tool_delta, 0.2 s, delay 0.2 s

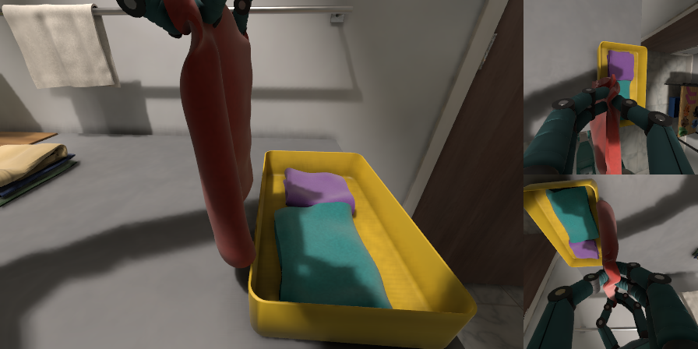R -45 -26 173, 5 85 52, -100 1 9, 4, tips 0 -11 143, 12 10 145, -12 11 145. L -37 -24 309, 32 91 25, 95 -30 -11, 2, tips 0 10 143, 12 -9 145, -12 -10 145. Base. Head 4 30. Camera 1060, 0 50 87, 100 0 0

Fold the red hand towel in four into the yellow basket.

R501499499500500500496t500509496i500494497m500493497 L500501500500500500498t500492496i500508497m500508497 B500500500
